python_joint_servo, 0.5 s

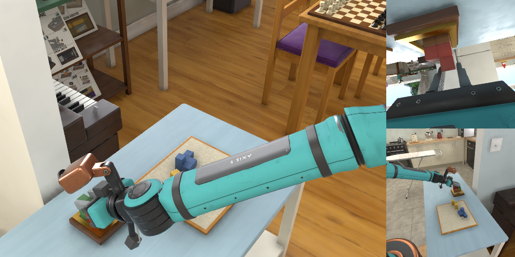R joints -31 5 114 -80 29 97, 773 303 86, 87 -4 -50, 5 100 0, 29. Camera 240 717 808, 41 -66 -63, -84 -55 2
arm.servo_j([-0.542, 0.096, 1.984, -1.402, 0.514, 1.700])
arm.gripper.move(0.029)

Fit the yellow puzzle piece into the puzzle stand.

arm.servo_j([-0.562, 0.068, 1.995, -1.366, 0.543, 1.672])
